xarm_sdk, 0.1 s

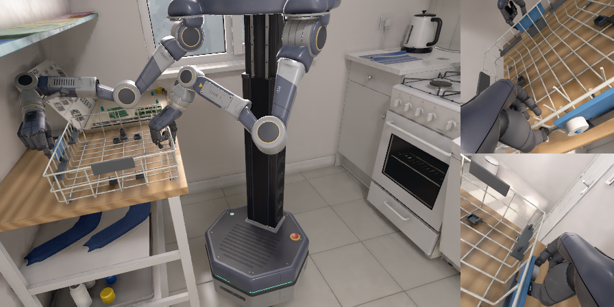R 559 -438 914, 5 19 -98, 66 73 17, 12, tips 15 28 124, 15 65 125, 6 44 64, -10 42 57, -21 41 51. L 330 -162 897, 0 0 -100, -76 65 0, 10, tips 15 -29 124, 15 -64 125, 6 -43 75, -10 -40 66, -21 -39 59. Base. Camera 924 474 1328, -73 -47 -50, -51 86 -6
right.set_servo_cartesian([559.0, -437.5, 914.3, 170.2, -5.1, 138.6])
right.set_gripper_position(103)
right.move_thumb(15.2, 28.1, 123.9)
right.move_index(15.5, 65.4, 125.0)
right.move_middle(6.3, 43.8, 63.6)
right.move_ring(-9.7, 41.5, 57.0)
right.move_little(-21.2, 41.0, 51.4)
left.set_servo_cartesian([330.0, -161.9, 896.6, 179.9, -0.1, -130.2])
left.set_gripper_position(86)
left.move_thumb(15.2, -29.1, 123.8)
left.move_index(15.5, -64.2, 125.0)
left.move_middle(6.0, -43.5, 74.7)
left.move_ring(-10.0, -40.5, 66.5)
left.move_little(-21.1, -39.5, 59.5)
base.move(0.0, 0.0, 0.0)

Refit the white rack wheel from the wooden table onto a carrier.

right.set_servo_cartesian([556.5, -435.0, 914.1, 170.2, -5.2, 138.6])
right.set_gripper_position(0)
right.move_thumb(16.2, 39.0, 121.3)
right.move_index(17.3, 54.2, 122.1)
right.move_middle(6.3, 44.6, 63.4)
right.move_ring(-10.5, 42.2, 56.6)
right.move_little(-20.9, 41.2, 50.9)
left.set_servo_cartesian([330.9, -162.8, 897.0, 179.9, -0.1, -130.2])
left.move_thumb(15.1, -29.6, 123.8)
left.move_index(15.0, -63.8, 124.9)
left.move_middle(5.9, -44.1, 75.3)
left.move_ring(-10.0, -40.6, 66.3)
left.move_little(-20.9, -39.5, 59.5)
base.move(0.1, 0.0, 0.0)
